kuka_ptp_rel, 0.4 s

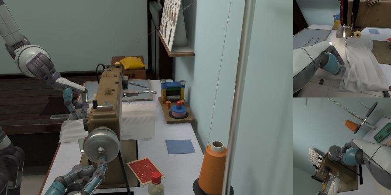R joints 22 20 36 60 103 -95 -5, 571 -469 130, -1 100 9, 100 1 1, 0, tips 44 96 117, 40 117 154, 7 50 81. L joints 10 32 -50 123 -13 -71 102, 441 10 19, 18 -46 -87, -87 -49 9, 0, tips 22 -48 153, 25 -68 154, 9 -54 91. Torso joints 557. Base. Camera 752 -983 547, -3 91 -41, 100 3 -2

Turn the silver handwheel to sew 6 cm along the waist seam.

R: PTP_REL {A1 -4.38, A2 -0.51, A3 2.58, A4 11.08, A5 2.32, A6 -0.07, A7 7.69}
R: GRIP(0.5)
R: SET_index({index_x -1.6, index_y 5.1, index_z -0.5})
L: PTP_REL {A1 -0.09, A2 -0.12, A3 -0.12, A4 0.05, A5 -0.26, A6 -0.14, A7 0.01}
SET_base({forward 0.3, left 0.0, turn_left 0.08})
